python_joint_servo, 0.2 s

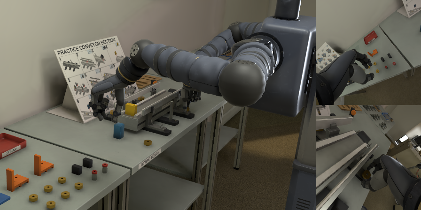R joints 80 40 -109 112 56 -103 154, 452 -243 40, 0 0 -100, 24 -97 0, 24, tips 15 20 125, 15 74 126, 6 44 74, -10 40 66, -21 40 59. L joints 76 107 -76 131 73 -57 36, 391 432 221, 0 0 -100, -100 -9 0, 21, tips 15 -28 125, 24 -65 125, 6 -64 125, -10 -40 66, -21 -39 60. Torso joints 752. Base. Camera -268 1424 684, 43 -84 -33, -88 -48 7
right.servo_j([1.393, 0.696, -1.907, 1.960, 0.977, -1.798, 2.693])
right.gripper.move(0.024)
right.move_thumb(0.015, 0.020, 0.125)
right.move_index(0.015, 0.074, 0.126)
right.move_middle(0.006, 0.044, 0.074)
right.move_ring(-0.010, 0.040, 0.066)
right.move_little(-0.021, 0.040, 0.059)
left.servo_j([1.334, 1.871, -1.328, 2.285, 1.272, -0.987, 0.632])
left.gripper.move(0.021)
left.move_thumb(0.015, -0.028, 0.125)
left.move_index(0.024, -0.065, 0.125)
left.move_middle(0.006, -0.064, 0.125)
left.move_ring(-0.010, -0.040, 0.066)
left.move_little(-0.021, -0.039, 0.060)
torso.move(0.752)
base.move(0.000, 0.000, 0.000)

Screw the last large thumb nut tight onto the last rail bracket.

right.servo_j([1.405, 0.702, -1.897, 1.974, 0.989, -1.812, 2.689])
right.move_thumb(0.014, 0.020, 0.125)
right.move_index(0.015, 0.073, 0.126)
right.move_middle(0.006, 0.043, 0.074)
right.move_ring(-0.010, 0.040, 0.065)
right.move_little(-0.021, 0.039, 0.060)
left.servo_j([1.334, 1.872, -1.329, 2.286, 1.272, -0.987, 0.631])
left.move_index(0.023, -0.064, 0.125)
left.move_ring(-0.010, -0.041, 0.066)
